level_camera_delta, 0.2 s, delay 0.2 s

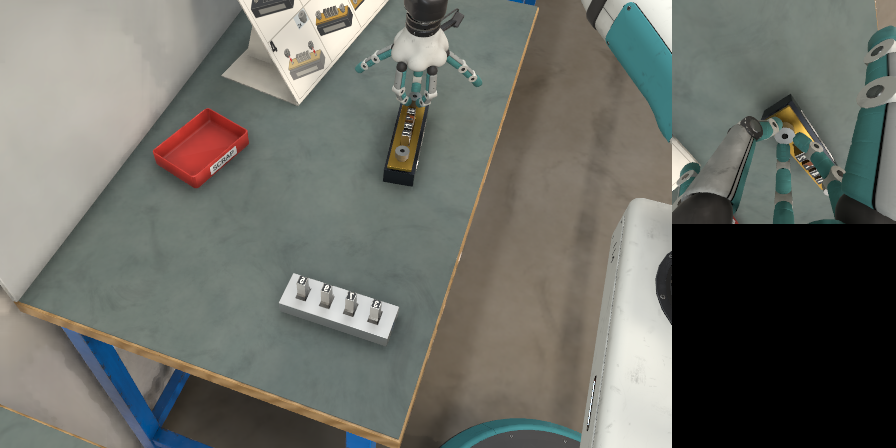R 148 858 966, 1 100 0, -19 0 -98, 22, tips 0 -17 149, 113 -36 129, 12 16 148, -12 15 149, -113 -37 129. Base. Camera 1783, 0 80 61, 100 0 0

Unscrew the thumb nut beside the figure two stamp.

R500500499500503500498t500499500i500499500m499500500r500499500l500500500 B500500500
